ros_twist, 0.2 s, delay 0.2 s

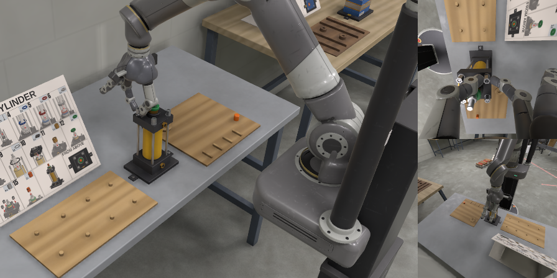R 622 63 221, 0 0 -100, 100 -7 0, 12, tips 0 -20 176, 30 120 161, 0 15 178, -30 125 157. Base. Camera -253 967 1101, 44 -65 -62, -78 -62 10

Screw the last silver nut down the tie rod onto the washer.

twist: {linear: {x: -0.003, y: -0.002, z: -0.003}, angular: {x: 0.00, y: 0.00, z: -2.06}}
gripper: {position: 0.000}
thumb: {thumb_x: 0.000, thumb_y: 0.041, thumb_z: -0.021}
index: {index_x: 0.000, index_y: -0.037, index_z: 0.034}
middle: {middle_x: 0.000, middle_y: -0.058, middle_z: -0.030}
ring: {ring_x: 0.000, ring_y: -0.042, ring_z: 0.034}
cmd_vel: {linear: {x: 0.000, y: 0.000}, angular: {z: 0.00}}
